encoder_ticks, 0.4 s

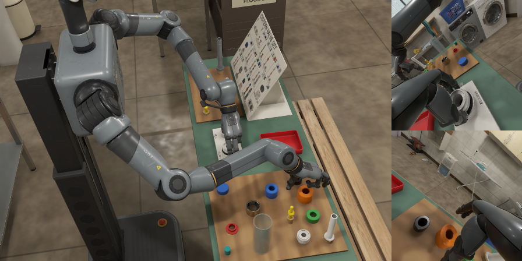R joints 32 34 -34 73 26 -53 33, 696 -268 78, 0 0 -100, 100 -1 0, 96, tips 17 -13 122, 29 106 124, 6 107 124, -13 40 67. L joints 55 44 -83 101 76 -34 -23, 480 -9 49, 1 0 -100, -7 100 0, 51, tips 17 -13 123, 27 -80 125, 6 -81 124, -14 -42 56. Torso joints 778. Base. Camera 283 -1166 1310, 4 71 -70, 99 -14 -8
2408,2439,1659,2882,2349,1449,2425,96,17,-13,122,29,106,124,6,107,124,-13,40,67,2671,2551,1099,3200,2916,1658,1792,51,17,-13,123,27,-80,125,6,-81,124,-14,-42,56,778,0,0,2048

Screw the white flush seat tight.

2408,2440,1660,2883,2350,1447,2425,96,17,-13,122,29,106,124,6,107,124,-13,40,67,2729,2410,1173,2966,3261,1334,1139,36,17,-32,121,26,-71,124,6,-71,123,-13,-42,57,777,0,0,2048
